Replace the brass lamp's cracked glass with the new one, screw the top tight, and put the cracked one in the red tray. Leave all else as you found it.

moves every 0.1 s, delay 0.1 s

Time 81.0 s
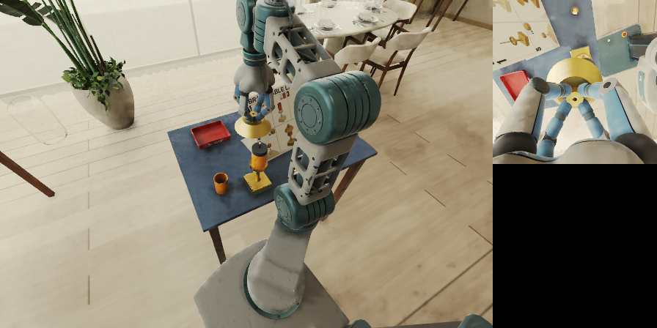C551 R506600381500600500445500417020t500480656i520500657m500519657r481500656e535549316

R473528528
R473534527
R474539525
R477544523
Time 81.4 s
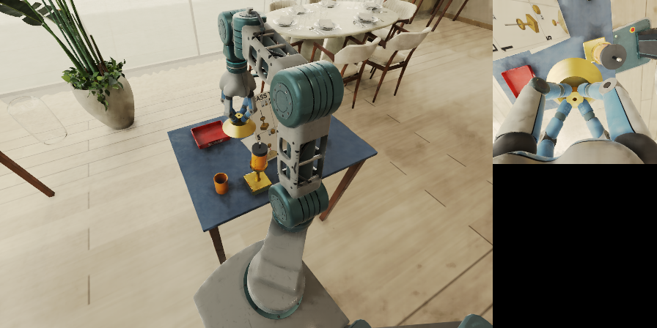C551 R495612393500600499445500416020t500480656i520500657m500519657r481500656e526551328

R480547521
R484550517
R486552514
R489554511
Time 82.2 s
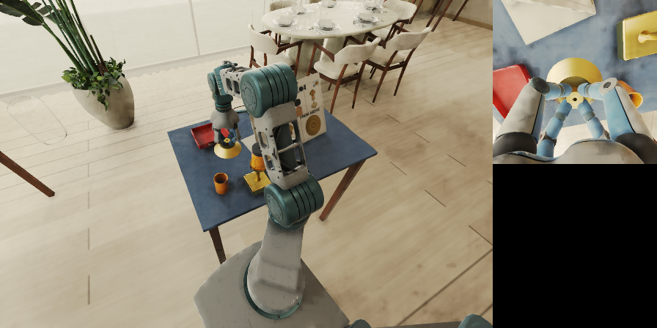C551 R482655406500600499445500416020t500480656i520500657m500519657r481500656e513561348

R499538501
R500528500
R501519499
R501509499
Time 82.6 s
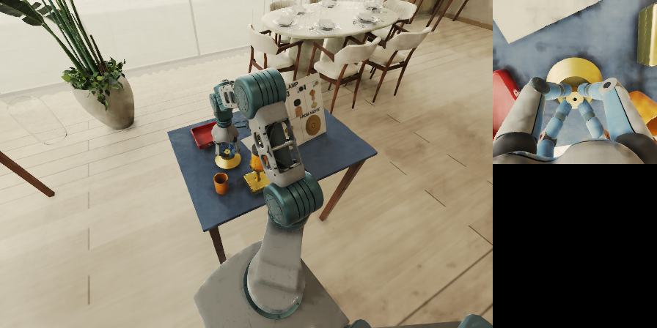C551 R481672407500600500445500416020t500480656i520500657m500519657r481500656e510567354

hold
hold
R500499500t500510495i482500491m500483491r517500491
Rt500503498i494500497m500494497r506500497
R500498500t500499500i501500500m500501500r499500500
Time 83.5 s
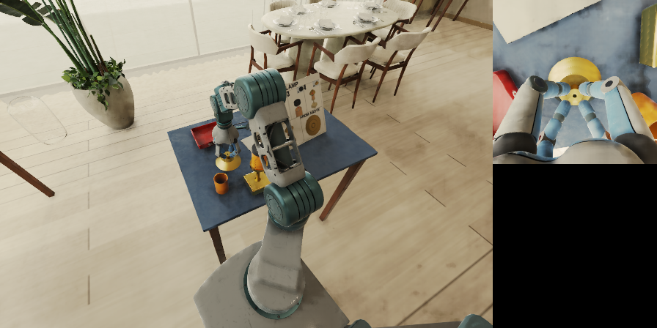C551 R481670407500600500445500417030t500475656i524500657m500524657r476500657e510566353

R502450498i521500500r479500500
R504445496m500512500r488500500
R506445493t500497500
R510445490
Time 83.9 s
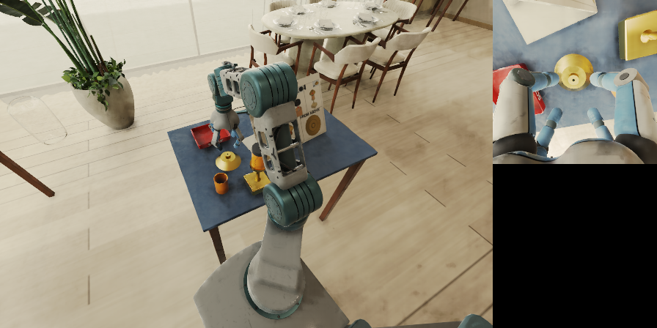C551 R483649405500600501445501416076t500452657i547500657m500547657r453500657e514560346

R513447487
R517450484
R520454481
R523460477
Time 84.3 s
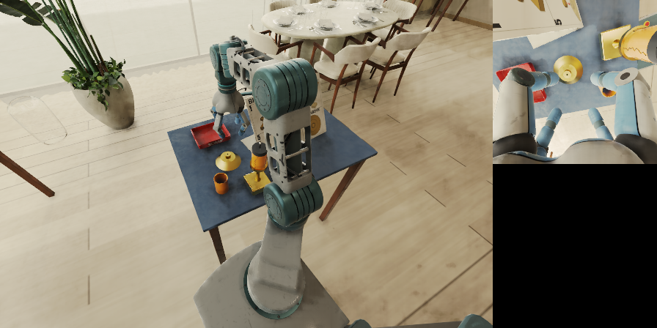C551 R488627399500600501445501417077t500452657i548500657m500548657r452500657e520554336

R525465474
R529469470e526493471
R532472467
R534478466
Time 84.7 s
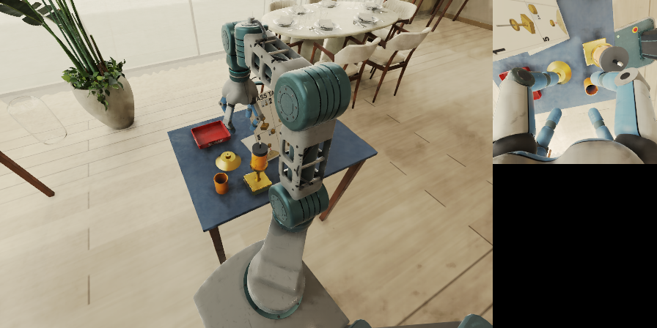C551 R500613388500600501445501416077t500452657i548500657m500548657r452500657e529550324

R531485468
R525496474
R520506480
R513515487
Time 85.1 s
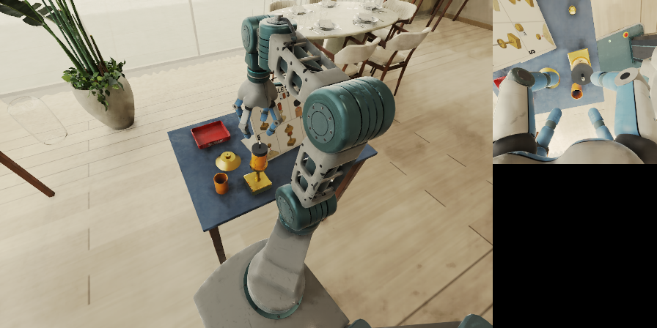C551 R511609376500600501445501416077t500452657i548500657m500548657r452500657e539549310

R507518493
R503513497
hold
hold
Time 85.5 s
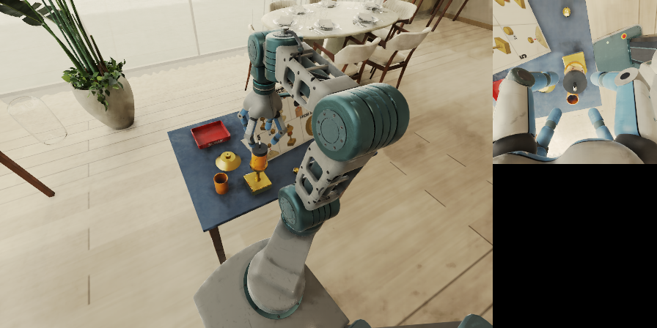C551 R514614373500600500445500416077t500452657i548500657m500548657r452500657e542549306

hold
R500509500
R500520500
R500530500
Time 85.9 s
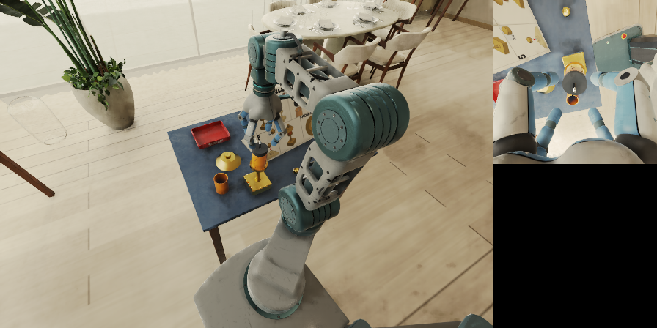C551 R514617373500600500445500416077t500452657i548500657m500548657r452500657e542549306

R500535501
R500533500
R500528500
R500521500
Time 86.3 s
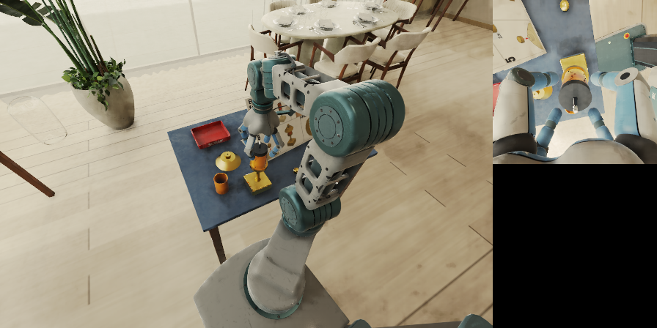C551 R514631373500600500445500416077t500452657i548500657m500548657r452500657e541549308

R500515500
R500508500
hold
hold
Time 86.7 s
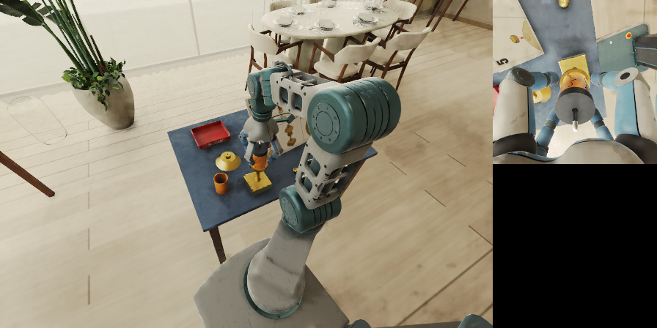C551 R514636373500600500445500416077t500452657i548500657m500548657r452500657e541549309

hold
Rt500511500i489500500m500488500r511500500
hold
Rt500511500i488500500m500488500r511500500
Rt500511500i488500500m500488500r511500500
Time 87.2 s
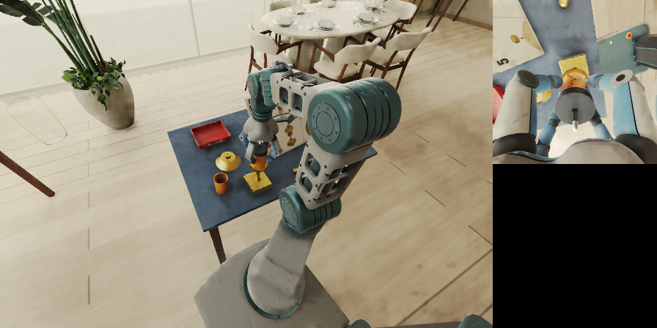C551 R514636373500600500445500417058t500461657i540500657m500538657r461500657e541549309

Rt500501500i498500500m500497500r502500500
Rt500504498i492500497m500491496r508500497
Rt500509496i484500494m500483493r515500494
Rt500512495i481500492m500481492r518500493
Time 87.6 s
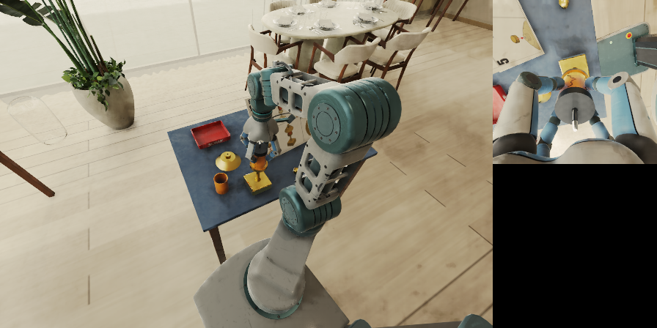C551 R514636373500600500445500417051t500464657i536500657m500535657r465500657e541549309

Ri482500493
Rt500511496
hold
hold
R500491500
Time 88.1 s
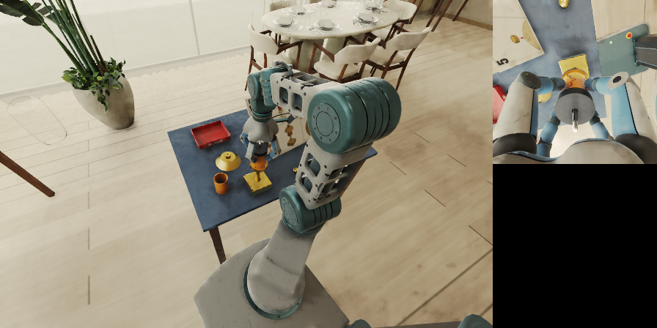C551 R514636373500600500445500416050t500465656i535500657m500534657r466500657e541549309

R500481500
R500468500
R500457500
R500451500
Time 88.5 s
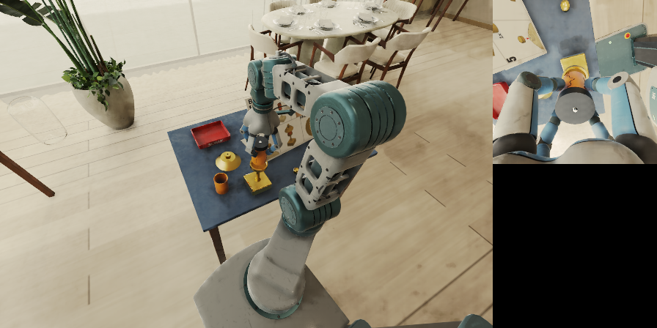C551 R514626373500600500445500416050t500465656i535500657m500534657r466500657e541549307

R500449500
R499454500
R498461500
R491473503
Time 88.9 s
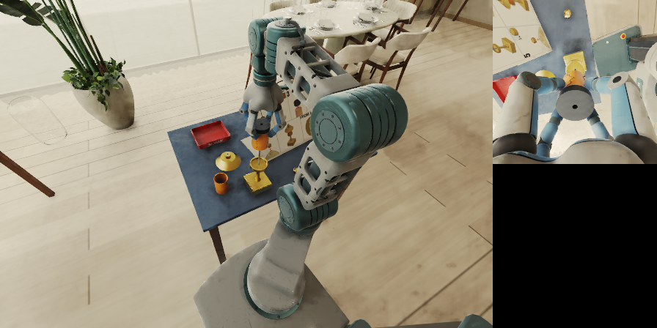C551 R514606373500600501445500417050t500465656i535500657m500534657r466500657e541549306

R482485506
R470502509
R462515511
R458524512
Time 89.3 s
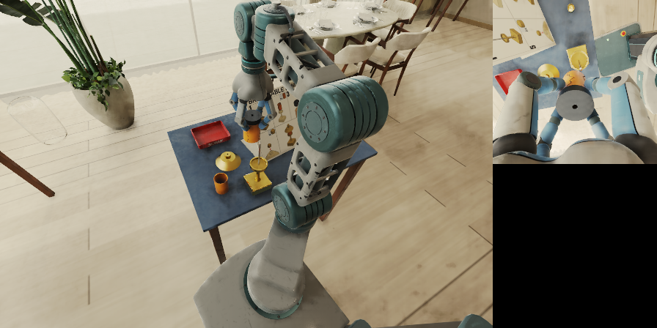C551 R505603376500600500445500416050t500465656i535500657m500534657r466500657e537549310

R457529512
R458532512
R459533512
R460534511
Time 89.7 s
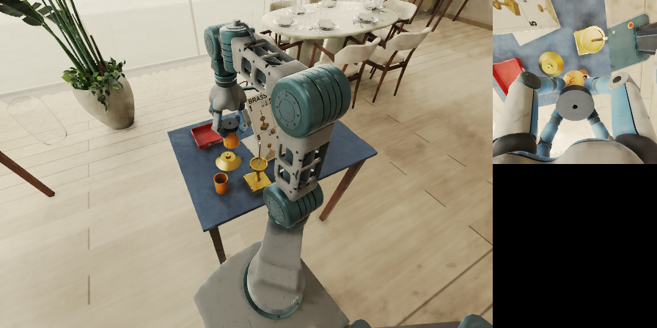C551 R487615381501600500445500417050t500465656i535500657m500534657r466500657e527549320

R461535511
R462536511e475508523
R464538510
R467540510
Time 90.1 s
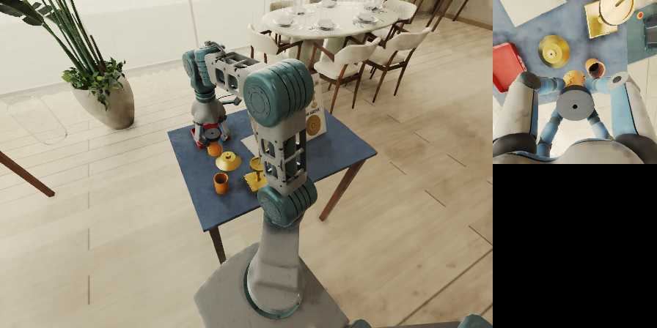C551 R470630386501600500445500416050t500465656i535500657m500534657r466500657e516551329

R470542509
R474543508
R479543506
R485541505
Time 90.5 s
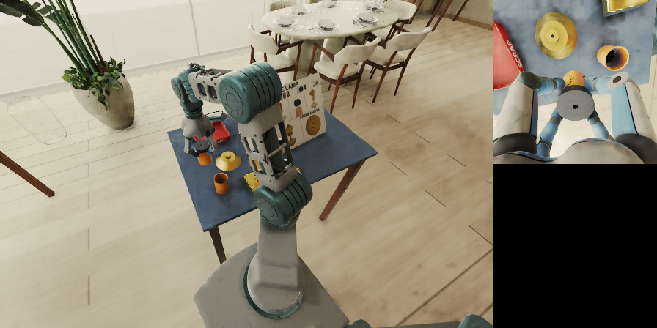C551 R458649389501600499445500416050t500465656i535500657m500534657r466500657e504557339

R489538503
R495531502
R498523501
R500512500
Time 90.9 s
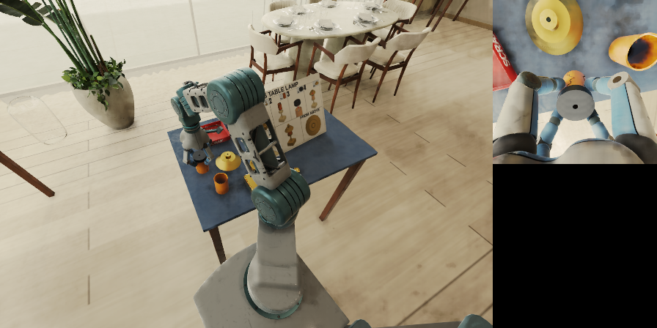C551 R454664390501600500445500416050t500465656i535500657m500534657r466500657e497562344

R500504500
hold
hold
R500503500
R500507500
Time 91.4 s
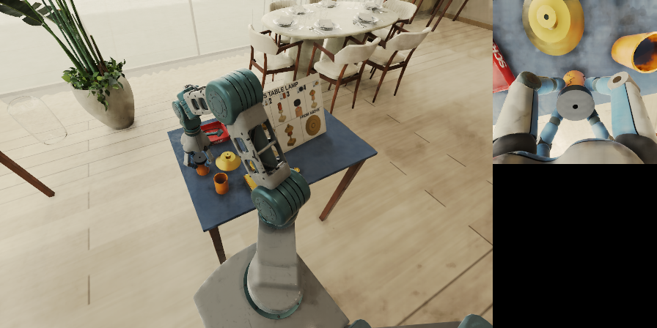C551 R454666390500600500445500416050t500465656i535500657m500534657r466500657e496563345

R500506500
hold
hold
hold
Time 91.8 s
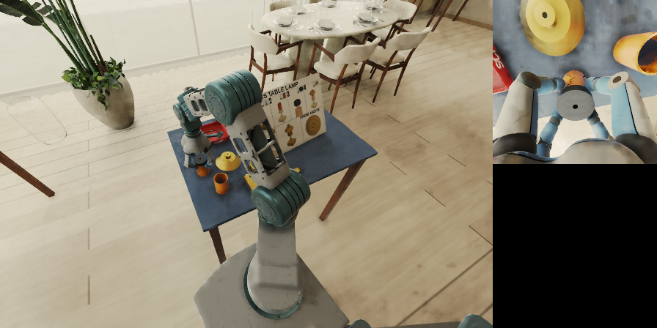C551 R454668391500600500445500416050t500465656i535500657m500534657r466500657e495564346

Rt500505499i491500497m500491497r509500497
R500499500t500500501i501500500m500501500r501500500
R500498500t500498500i502500500m500502500r498500500
R500496500t500496500i504500500m500504500r496500500
R500488500t500489500i511500500m500512500r489500500
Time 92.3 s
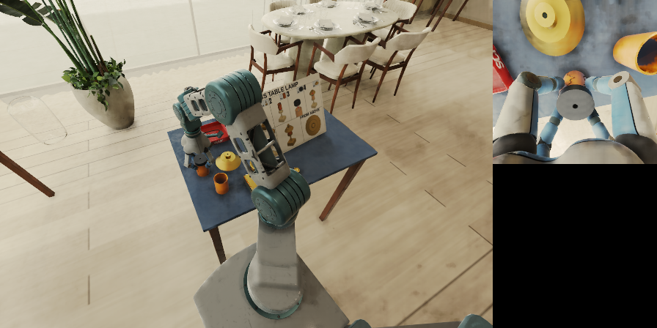C551 R454668391500600500445500417053t500464657i536500657m500536657r464500657e495564346

R500479500t500488500i511500500m500512500r486500500
R501471499t500492500r491500500
R504469496i504500500
R513477487
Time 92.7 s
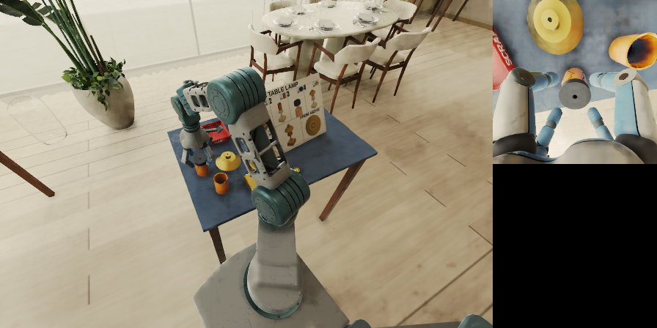C551 R454660390500600500445500417076t500452657i547500657m500547657r452500657e498561343

R523488477
R532497469
R536503465
R534508467
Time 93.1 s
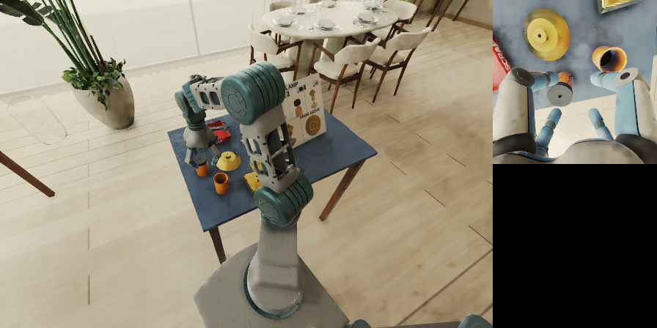C551 R463654382500600501445501416078t500452657i548500657m500549657r451500657e507555335

R529510471
R521512479
R514513486
R506509494
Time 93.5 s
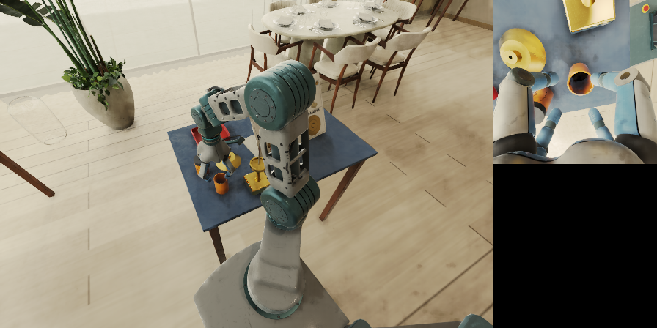C551 R475658370500600501445501417078t500452657i548500657m500549657r451500657e517551327

R502503498
hold
hold
R500508501
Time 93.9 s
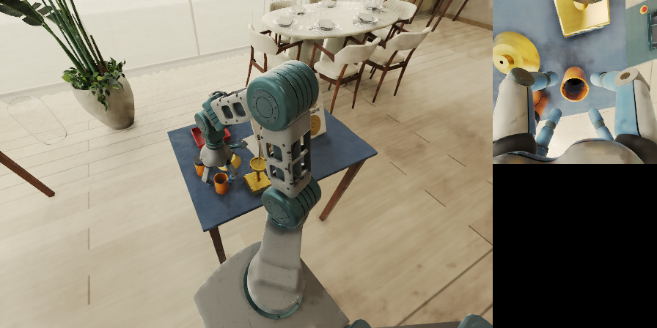C551 R477660368500600500445500416078t500452657i548500657m500549657r451500657e518551327

R500515501
R500519500
R500518499e495506509
R500515500
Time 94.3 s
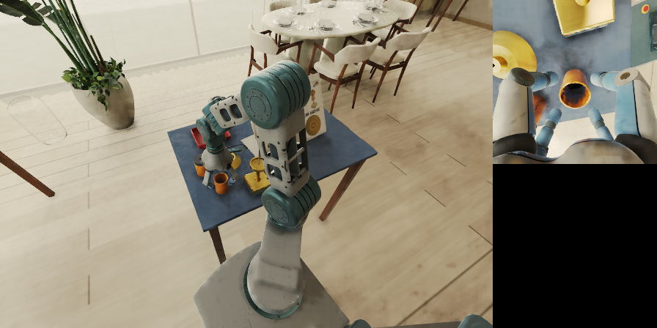C551 R477666368500600500445500416078t500452657i548500657m500549657r451500657e515552329

R500511500
R500506500
R500502500
hold
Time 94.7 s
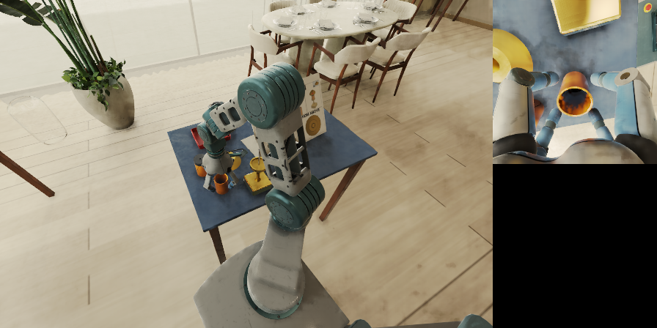C551 R477670368500600500445500416078t500452657i548500657m500549657r451500657e514554332

hold
Rt500505500i495500500m500494500r505500500
Rt500511500i489500500m500488500r511500500
Rt500511500i489500500r512500500
Rt500511500i489500500m500488500r511500500
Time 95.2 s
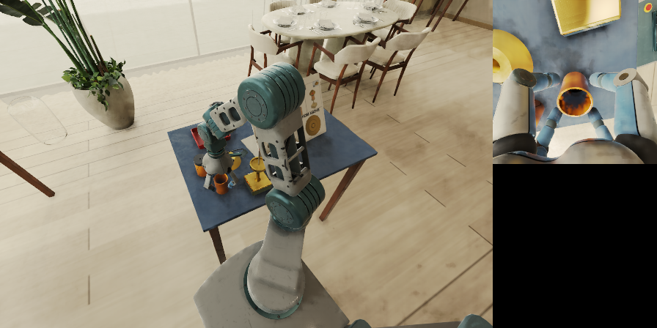C551 R477670368500600500445500416068t500457657i544500657m500544657r456500657e513554332

Rt500511500i489500500m500489500r511500500
Rt500502500i496500499m500496499r504500499
Rt500505497i490500496m500489495r510500496
Rt500510495i482500493m500482492r517500493
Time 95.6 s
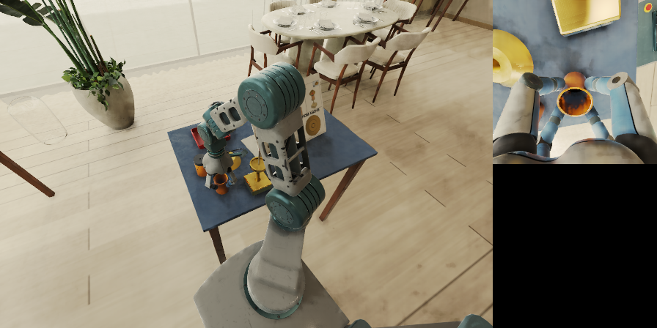C551 R477670368500600500445500417052t500465658i536500658m500536658r465500658e514554332

Rt500512495i482500492m500481492r518500492
Rt500511496i482500493m500482493r517500493
hold
hold
R500491500
